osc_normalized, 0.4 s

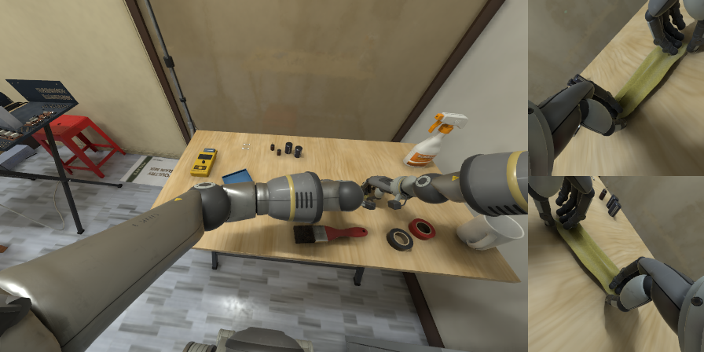R 656 -314 13, 4 1 -100, 90 44 4, 9, tips 13 28 104, 18 50 105, 3 50 104, -10 51 102, -23 52 92. L 629 -168 14, 4 1 -100, -100 -1 -4, 10, tips 12 -28 104, 18 -51 105, 4 -50 105, -11 -50 102, -23 -52 92. Camera 279 8 526, 64 6 -76, 10 -99 0

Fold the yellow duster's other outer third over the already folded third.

[0.008, 0.003, 0.196, -0.010, 0.048, -0.002, 1.00, 0.006, 0.067, -0.018, 0.001, -0.030, -0.009, 0.000, -0.011, -0.006, -0.001, -0.027, 0.000, 0.000, -0.028, 0.000, 0.008, 0.003, 0.195, -0.003, 0.043, 0.000, 0.95, 0.005, -0.047, -0.016, -0.001, 0.022, -0.005, 0.000, 0.006, -0.003, 0.000, 0.031, -0.001, -0.002, 0.028, 0.004]
